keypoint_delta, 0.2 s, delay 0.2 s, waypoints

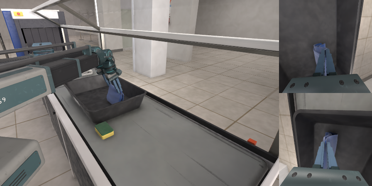R -128 400 895, 25 95 19, -76 31 -58, 8. L -212 400 1008, 25 95 19, 75 -31 58, 4. Camera 529, 0 42 91, 100 1 0

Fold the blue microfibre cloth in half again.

R499534499498501498505499504 L500534500503498503497502498
